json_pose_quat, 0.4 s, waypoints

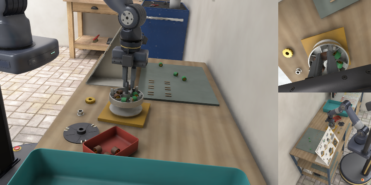R 567 -58 99, 0 0 -100, 100 9 0, 14. Base. Camera 796 -797 445, -22 87 -44, 96 28 7
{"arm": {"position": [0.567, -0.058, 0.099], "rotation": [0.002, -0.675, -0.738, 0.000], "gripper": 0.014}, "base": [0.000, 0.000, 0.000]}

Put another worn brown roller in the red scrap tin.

{"arm": {"position": [0.571, -0.090, 0.182], "rotation": [0.000, -0.704, -0.710, 0.000], "gripper": 0.000}}
